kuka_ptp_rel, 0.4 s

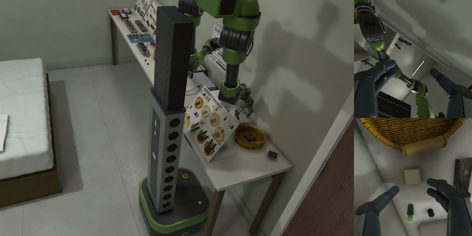R joints -40 13 59 -39 -51 -111, 487 49 63, 0 0 -100, -99 17 0, 57, tips 0 -38 146, 12 36 147, -12 36 146. L joints 38 3 95 126 -97 140, 441 246 480, 4 -100 -1, 49 1 87, 69, tips 0 43 145, 12 -43 147, -12 -43 147. Torso joints 843. Base. Camera -612 -1136 1208, 35 70 -62, 92 -38 8

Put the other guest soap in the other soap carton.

R: PTP_REL {A1 0.21, A2 4.09, A3 -12.39, A4 -4.86, A5 6.61, A6 6.70}
R: GRIP(56.9)
L: GRIP(69.8)
